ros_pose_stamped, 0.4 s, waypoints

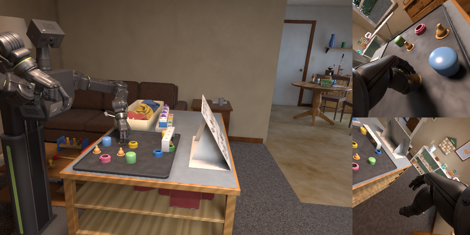R 384 -473 333, 0 0 -100, 96 29 0, 56, tips 13 5 105, 20 74 105, 5 74 105, -9 34 55, -18 33 50. L 420 58 22, -1 0 -100, -54 84 0, 22, tips 13 -23 104, 20 -56 105, 5 -57 105, -8 -35 48, -18 -34 44. Base. Camera 839 -1154 521, -10 96 -27, 99 11 4
right_pose: {position: {x: 0.3837, y: -0.4732, z: 0.3326}, orientation: {x: 0.594, y: 0.804, z: -0.001, w: 0.000}}
right_gripper: {position: 0.0563}
right_thumb: {thumb_x: 0.0129, thumb_y: 0.0048, thumb_z: 0.1047}
right_index: {index_x: 0.0203, index_y: 0.0735, index_z: 0.1054}
right_middle: {middle_x: 0.0051, middle_y: 0.0738, middle_z: 0.1052}
right_ring: {ring_x: -0.0086, ring_y: 0.0336, ring_z: 0.0551}
right_little: {little_x: -0.0179, little_y: 0.0328, little_z: 0.0498}
left_pose: {position: {x: 0.4203, y: 0.0577, z: 0.0223}, orientation: {x: 0.280, y: -0.960, z: -0.001, w: 0.003}}
left_gripper: {position: 0.0215}
left_thumb: {thumb_x: 0.0126, thumb_y: -0.0228, thumb_z: 0.1041}
left_index: {index_x: 0.0197, index_y: -0.0565, index_z: 0.1052}
left_middle: {middle_x: 0.0053, middle_y: -0.0574, middle_z: 0.1052}
left_ring: {ring_x: -0.0083, ring_y: -0.0347, ring_z: 0.0481}
left_little: {little_x: -0.0180, little_y: -0.0339, little_z: 0.0437}
base: {forward: 0.0000, left: 0.0000, turn_left: 0.000}

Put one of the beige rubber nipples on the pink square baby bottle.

right_pose: {position: {x: 0.3837, y: -0.4731, z: 0.3327}, orientation: {x: 0.594, y: 0.804, z: -0.001, w: 0.000}}
right_gripper: {position: 0.0564}
right_thumb: {thumb_x: 0.0130, thumb_y: 0.0048, thumb_z: 0.1047}
right_index: {index_x: 0.0203, index_y: 0.0735, index_z: 0.1053}
right_ring: {ring_x: -0.0087, ring_y: 0.0338, ring_z: 0.0552}
right_little: {little_x: -0.0175, little_y: 0.0330, little_z: 0.0497}
left_pose: {position: {x: 0.4288, y: 0.0860, z: 0.0865}, orientation: {x: 0.301, y: -0.954, z: -0.001, w: 0.002}}
left_gripper: {position: 0.0060}
left_thumb: {thumb_x: 0.0130, thumb_y: -0.0317, thumb_z: 0.1019}
left_index: {index_x: 0.0189, index_y: -0.0513, index_z: 0.1041}
left_middle: {middle_x: 0.0053, middle_y: -0.0523, middle_z: 0.1040}
left_ring: {ring_x: -0.0083, ring_y: -0.0349, ring_z: 0.0478}
left_little: {little_x: -0.0177, little_y: -0.0340, little_z: 0.0437}
base: {forward: 0.0000, left: -0.0001, turn_left: 0.000}
